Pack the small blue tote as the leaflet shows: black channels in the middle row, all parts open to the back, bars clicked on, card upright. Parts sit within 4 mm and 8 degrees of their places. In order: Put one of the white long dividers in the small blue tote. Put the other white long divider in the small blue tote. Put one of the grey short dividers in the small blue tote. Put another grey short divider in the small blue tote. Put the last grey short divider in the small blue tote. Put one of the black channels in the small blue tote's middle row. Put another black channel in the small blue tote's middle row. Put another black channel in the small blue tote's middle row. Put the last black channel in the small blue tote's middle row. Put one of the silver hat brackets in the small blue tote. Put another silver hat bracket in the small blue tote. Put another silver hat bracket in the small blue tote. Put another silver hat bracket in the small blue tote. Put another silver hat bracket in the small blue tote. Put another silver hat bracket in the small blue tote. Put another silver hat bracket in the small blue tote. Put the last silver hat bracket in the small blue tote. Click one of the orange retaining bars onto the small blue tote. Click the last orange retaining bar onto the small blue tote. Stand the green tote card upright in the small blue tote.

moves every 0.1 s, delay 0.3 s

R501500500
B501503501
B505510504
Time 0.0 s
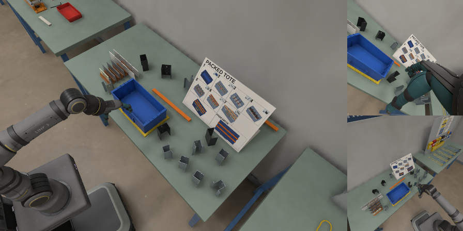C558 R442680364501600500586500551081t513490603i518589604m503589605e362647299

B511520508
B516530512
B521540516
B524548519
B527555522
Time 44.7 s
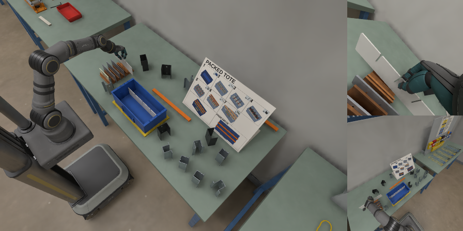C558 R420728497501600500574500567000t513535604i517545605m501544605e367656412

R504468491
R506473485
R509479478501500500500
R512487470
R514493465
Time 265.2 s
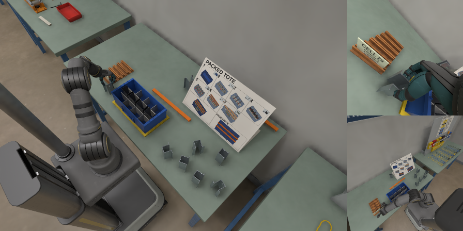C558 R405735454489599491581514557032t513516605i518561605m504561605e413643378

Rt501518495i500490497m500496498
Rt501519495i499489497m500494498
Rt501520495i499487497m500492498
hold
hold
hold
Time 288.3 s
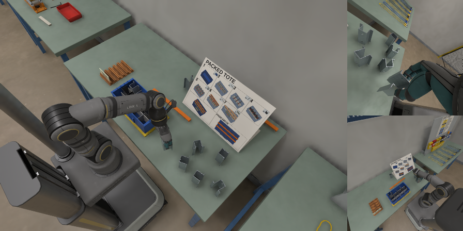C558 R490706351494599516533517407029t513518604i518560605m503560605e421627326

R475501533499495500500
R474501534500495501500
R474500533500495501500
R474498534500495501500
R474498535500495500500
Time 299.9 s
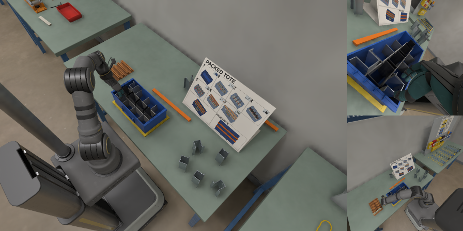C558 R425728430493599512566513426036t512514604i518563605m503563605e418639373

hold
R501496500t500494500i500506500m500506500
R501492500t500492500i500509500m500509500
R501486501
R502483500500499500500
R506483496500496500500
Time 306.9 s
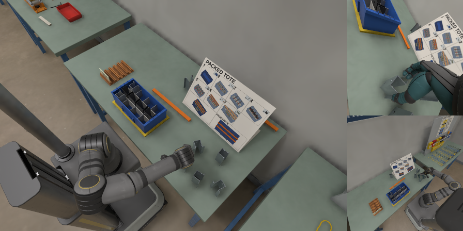C558 R510728337495599484533517593052t512507604i518572605m503572605e440656284

R501506502500501500500
R501508502
R500510502500502500500
R499511501500502500500
R500511502500502500500
R501509502
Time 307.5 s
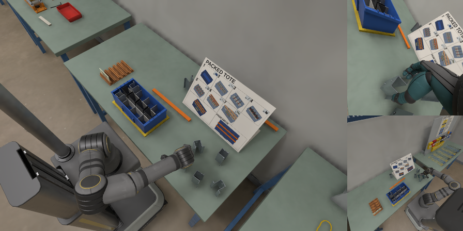C558 R510729337495599484534517593052t512507604i518572605m503572605e441656284

R501507502500501500500
R500504501
hold
hold
R500500501
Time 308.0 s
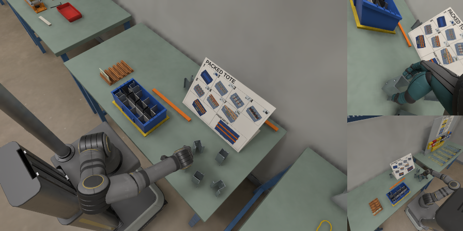C558 R510734337494599484536517592052t512507604i518572605m503572605e442656284

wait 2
Rt500503500i500497500m500497500
Rt500506500i500494500m500495500
hold
Rt500505500i500495500m500495500
Rt500504500i500495500m500495500
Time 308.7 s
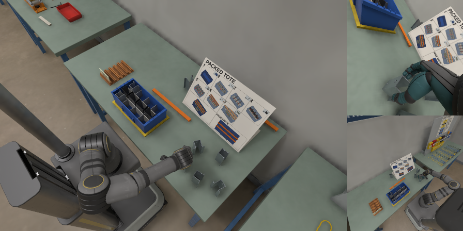C558 R509735338494599484536517592051t512508604i518571605m503571605e442656284

Rt500504500i500495500m500495500
Rt500504500i500496500m500496500
Rt500504500i500496500m500496500
Rt500499500i500496500m500496500
Ri500501500m500498500
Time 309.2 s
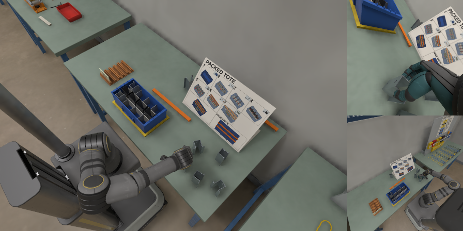C558 R509735338494599484536517592035t513515605i518562605m503563605e442656284

Rt501508499i500497500
Rt501517496i499493498m500498499
Rt502522494i499488497m500495498
Rt501519495
Ri500487497m501493498
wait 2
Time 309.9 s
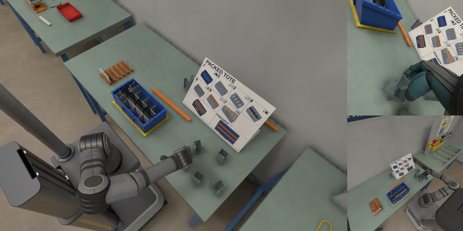C558 R509735338494599484536517592030t513518604i518560605m503561605e442656284

R501497500
R500493500
R500487500
R500481500
R501474500
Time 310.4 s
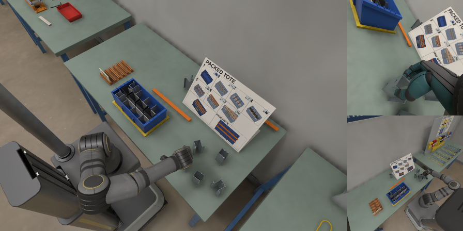C558 R509735338494599484536517592029t513518604i518560605m504561605e442656284

R501469501e492495501
R501464501
R501460501
R500457500
R500456501
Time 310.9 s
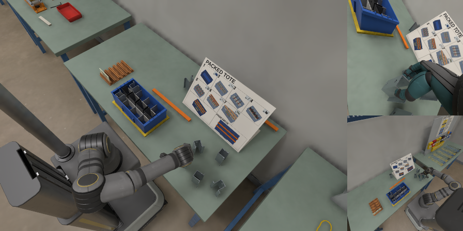C558 R509726337494599484536517592029t512518604i518560605m504561605e439654285

R498460504500498501500
R496465510500496501500
R492476519500491501500
R488487529500486500500
R485495535501483500500
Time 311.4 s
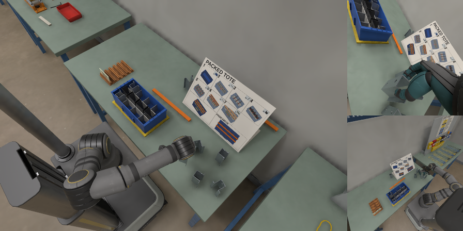C558 R509708338494599484536517592029t512518604i518560605m504561605e435651287

R484499537501482500500
R483500538501481501500t503518496e518504503
R481500539501481501500e520504505
R481500540501481501500e521503507
R480500540501481500500e521502510
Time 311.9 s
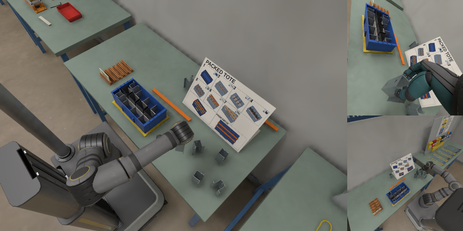C558 R505702348497599484520517597029t512518604i518560605m504561605e439649289

R482500539501481500500
R483499538501481500500
R483499537501481500500
R482499536501481500500
R480499537501481500500
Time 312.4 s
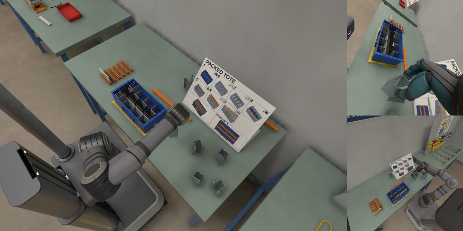C558 R496702367501599484488516598029t514518604i518560605m504560605e448651292

R480499537501481501500
R481499538501481501500
R482500538501481501500
R483501538501481500500
R483502537501482500500
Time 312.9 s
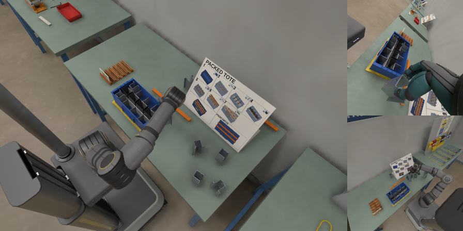C558 R489702381505599486463515592029t514518604i518560605m504560605e458650301

R485505533501486500500e519506528
R486507528501491500500t500518495m499493498e515505523
R489509522501495500500
R491508516
R495507511
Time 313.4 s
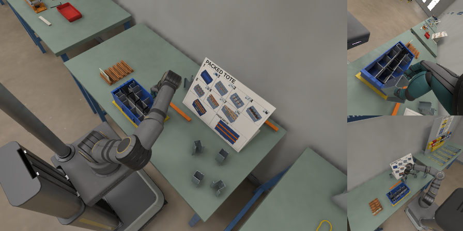C558 R481702398508599489438514577029t514518604i518560605m504560605e468651314

R497504507
hold
R500500501
hold
hold
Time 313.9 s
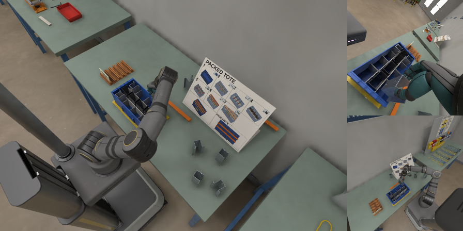C558 R477706407508599490433513573029t513518604i518560605m503560605e472653320

hold
hold
hold
R500499499
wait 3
R500500501
R500501502501500499500
R500503502502501498500
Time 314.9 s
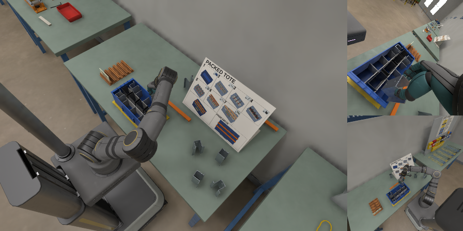C558 R477707407508599490433513573029t513518604i518560605m503560605e472653319

R499504501503501498500
R498507501
R498509501
R500511500
R500512500
R501512499
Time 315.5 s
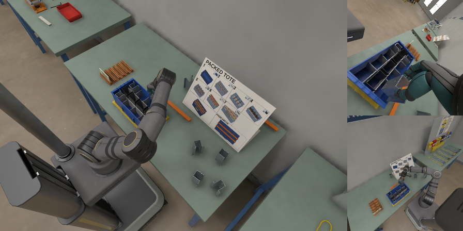C558 R476708408510599493434512574029t513518604i518560605m503560605e471653319

R500512499
R501510500
R500509500
R501507501
hold
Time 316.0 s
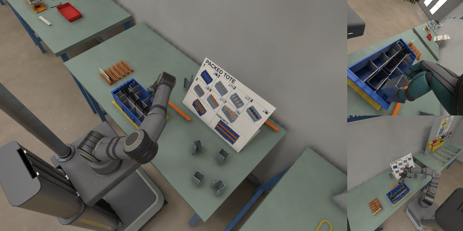C558 R476714408510599493434512574029t513518604i518560605m503560605e472654319

R501502500
hold
hold
R500499500
hold
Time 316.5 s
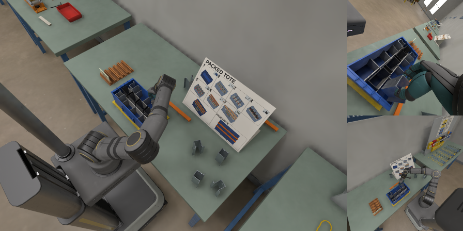C558 R476717408510599493434512574029t513518604i518560605m503560605e473655319

hold
R501501500
R501503500
R501505500
R500506500
R500506500
R500505500
R500505500
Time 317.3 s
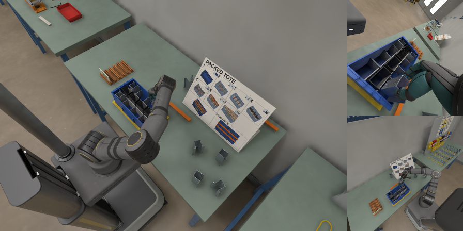C558 R476718408510599493434512574029t513518604i518560605m503560605e473655319

R500505500
R500505500
R501505499
R500505499
R500506499
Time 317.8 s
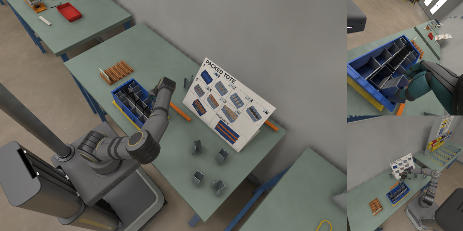C558 R476721408510599493434512574029t513518604i518560605m503560605e474656319

R500505500
R500505500
R500505500
R500505500
R501505500
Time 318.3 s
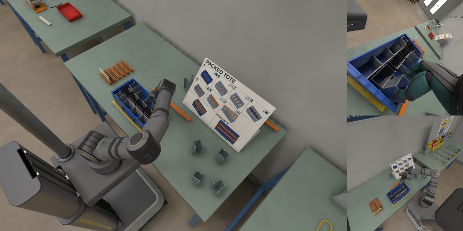C558 R476724408510599493434512574029t513518604i518560605m503560605e474657319

R501504501
R501504501
R500505501
R500506500
R499506499
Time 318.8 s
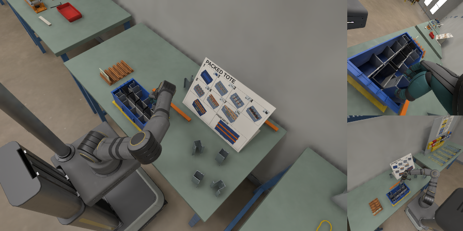C558 R476726408510599493434512574029t513518604i518560605m503560605e475657320

R500506499
R500506500
R500506500
R500505500
R500505499
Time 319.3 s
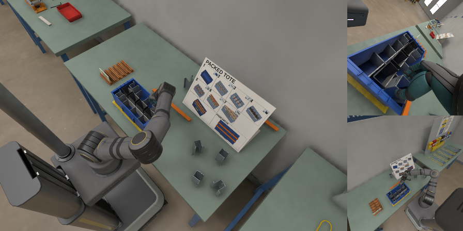C558 R476729408510599493434512574029t513518604i518560605m503560605e476658320

R500505500
R500505500
R500505501
R500505500
R500505500
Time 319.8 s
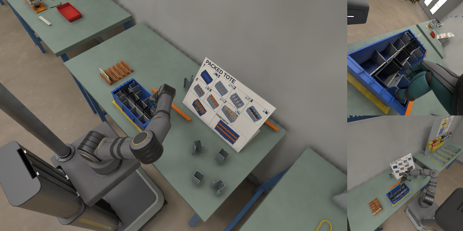C558 R476732408510599493434512574029t513518604i518560605m503560605e476659321

hold
R500499500
hold
hold
hold
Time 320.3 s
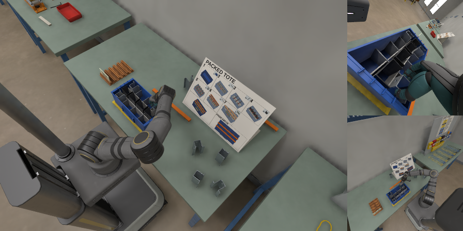C558 R476734408510599493434512574029t512518604i518560605m503560605e477660321

hold
hold
Rt500512497i499492498m501495498
Rt500503500i500498500m500499500
Rt500499500i500501500m500501500
Rt500499500i500502500m500502500
Rt500499500i500502500m500502500
Rt500498500i500502500m500502500
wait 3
Ri500501500
hold
hold
R501498500
R501496499
R500494500t501500500
R500492500
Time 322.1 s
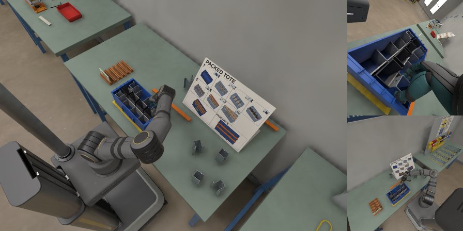C558 R476733408510599493434512574037t512514604i518564605m503564605e477659321

R500489500
R501487499
R501486499
R502487500
R501491501
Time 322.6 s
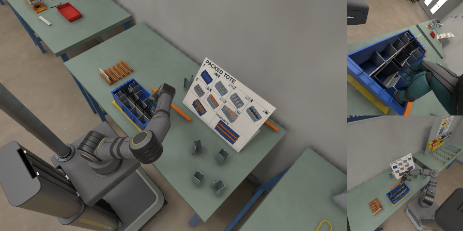C558 R476730408510599493434512574037t513514605i518564605m503564605e476658321

R501495501
hold
hold
hold
R500497500t500498500i500503500m500503500
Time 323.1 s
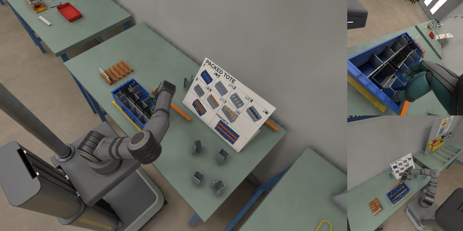C558 R476726408510599493434512574037t513514605i518564605m503564605e475657320

R500494500t500493500i500508500m500508500
R500489500i500507500
R500485499
R501483495500502500500
R504484489500505500500
R509490479500510500500
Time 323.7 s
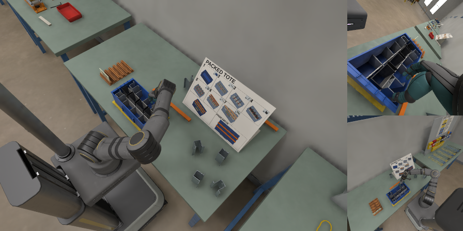C558 R476724408510599493434512574049t513509605i518571605m503570605e475657320

R514496471499513500500
R518499465499516500500
R521499463499516500500
R522499463499516501500
R523500464499516501500
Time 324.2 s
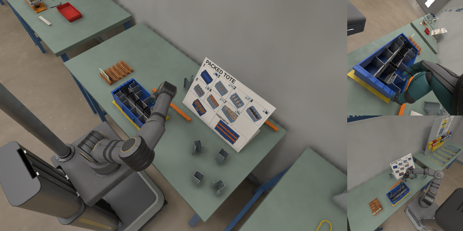C558 R479719400510599492444512582051t513507605i518571605m503571605e470653313

R522500464499516501500
R521499463499517500500
R520498463499516500500
R521498464499516500500
R522499465499516500500
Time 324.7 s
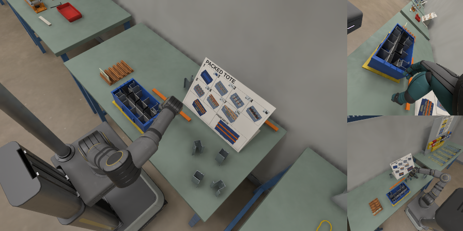C558 R488719385507599489463513592051t513507605i518571605m503571605e460652301

R522501465499516500500
R522501464499516500500e484502488
R522501464499516501500
R522501464499517501500
R522501464499517501500
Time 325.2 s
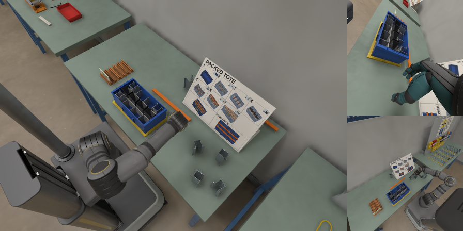C558 R498718367503599487490513599051t513507605i518571605m503571605e451651293

R522501464499516500500
R522501464499516500500
R523501464499516500500
R523500464499516500500
R524500464499516500500
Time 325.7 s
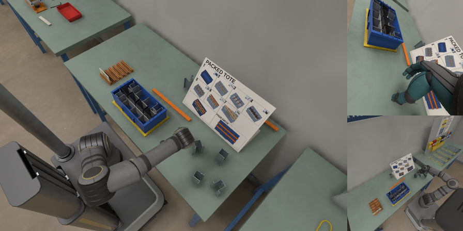C558 R507719351498599486514514598051t513507605i518571605m503571605e445652289

R523500464499516500500
R523501463499517500500
R522501464499517500500
R520502466499516500500
R518505469499514500500
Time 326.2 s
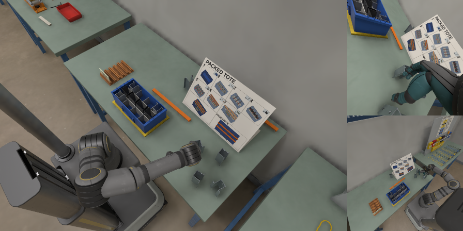C558 R517719335494599486538515591051t513507605i518571605m503571605e442652288

R513511477499510500500
R509516485499506500500
R504518494499503500500
R502517498
R501513500
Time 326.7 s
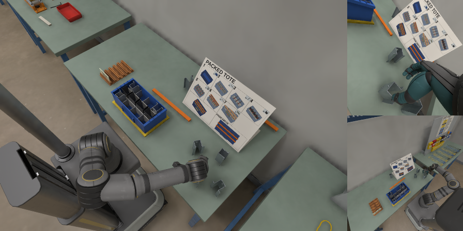C558 R524722321491599487556516581051t513507605i518571605m503571605e442653287

R500508500500500500500
hold
hold
R501500501
R501500501
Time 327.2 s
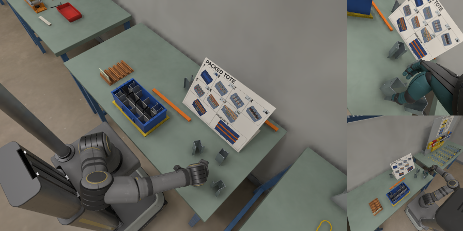C558 R525728320491599486558517580051t513507605i518571605m503571605e444655286

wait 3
R500502501
R500504501
R500506501500501500500
R501508501
R501511502500502500500
R501513502
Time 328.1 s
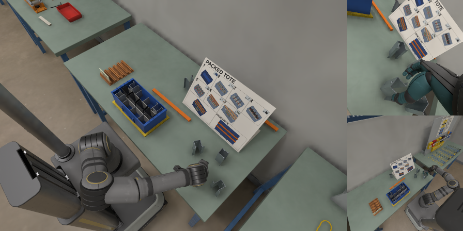C558 R525728320491599486558517580051t513507605i518571605m503571605e444655286

R501512501500502501500
R501510500
R502507500
R501506500
hold
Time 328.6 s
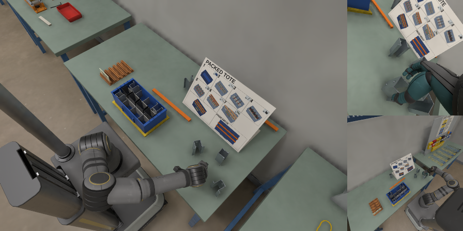C558 R525733320490599486560517579051t513507605i518571605m503571605e445656286

hold
hold
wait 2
Rt500506500i500495500m501495500
hold
Ri500495500m500495500
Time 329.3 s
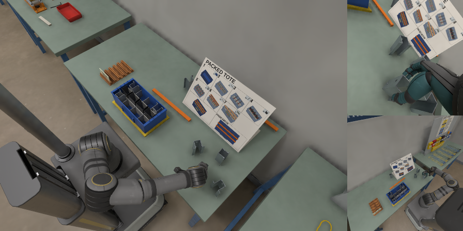C558 R525735320490599487560517578051t513507605i518571605m503571605e446657286

Rt500504500i500495500m500495500
Rt500504500i500495500m500495500
Rt500504500i500495500m500495500
Rt500504500i500495500m500495500
Rt500499500i500495500m500495500
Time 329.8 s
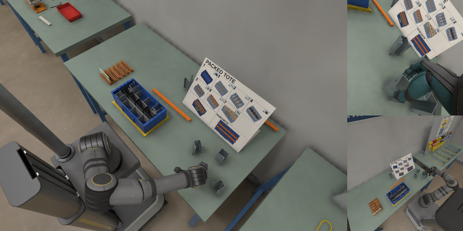C558 R525735320490599486560517578038t513514605i518565605m504565605e446657286

Rt500500499i500499500m499500500
Rt500508498i500496499m500499499
Rt501517497i499493498m500497499
Rt501521495i499489497m501494498
Rt501519496
Ri500487497m500492498
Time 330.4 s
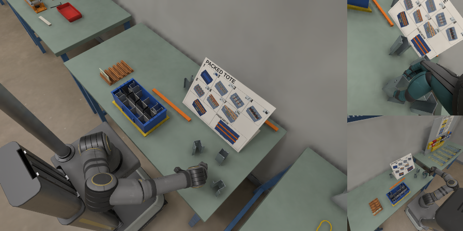C558 R525735320490599486560517578032t513515604i518560605m503560605e446657286

hold
Rm500493498
hold
hold
R501497501
R501493501
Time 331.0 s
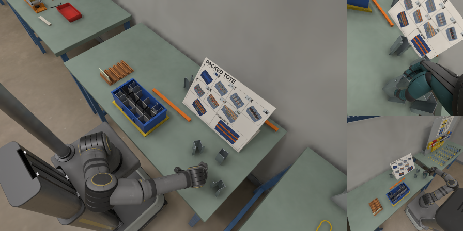C558 R525735320490599487560517578029t513517604i518559605m503560605e446657286

R500486500
R500481500
R499474500
R499469501t502519495
R499463501
R500459501500501500500
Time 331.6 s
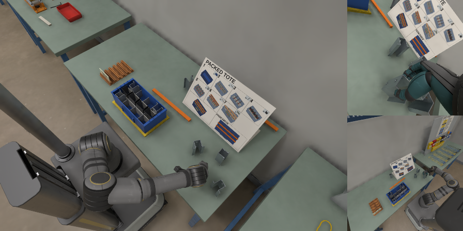C558 R525732320490599486560517578029t513517604i518559605m504560605e445656286

R500456501
R499456502500500500500
R496460504500497500500
R492466509500494500500
R484478517500490501500
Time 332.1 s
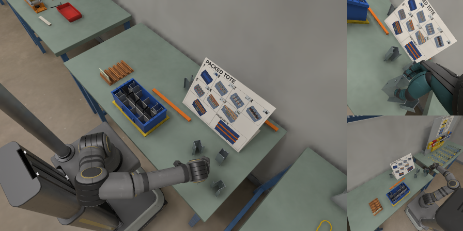C558 R525716320490599486561517578029t513518604i518559605m504560605e441650289

R477489525500486501500
R471497530501482501500
R470500532501481500500
R470501532501480500500
R472500533501480500500
